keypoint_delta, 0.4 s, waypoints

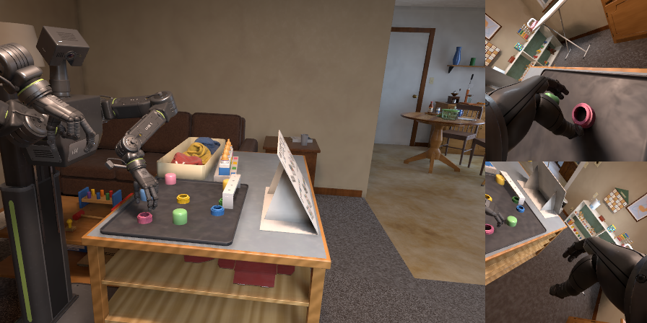R -375 188 729, 0 100 0, 98 0 18, 56, tips 13 5 105, 20 74 105, 5 74 105, -9 34 55, -18 33 50. L -309 455 1040, 0 100 0, -78 0 62, 63, tips 13 -2 104, 20 -77 105, 5 -77 105, -8 -34 55, -18 -33 50. Base. Camera 521, 1 27 96, 100 -4 0

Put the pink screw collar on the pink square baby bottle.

R500500500495500499504500500t500500500i500500500r500500500l500500500 L500538500503500497495500502t500500500i500500500m500500500l500500500 B500500500
